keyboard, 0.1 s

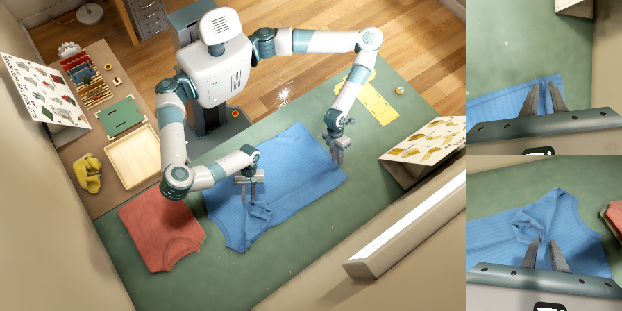R 79 1394 313, 3 85 -53, -100 0 -5, 28. L 507 1401 508, 27 86 -42, 48 -50 -72, 27. Base. Camera 1452, 1 94 35, 100 -1 0

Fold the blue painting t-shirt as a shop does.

R> a1 r8 s1 i2 q2 z5 L> a4 r8 w4 i2 j1 z5
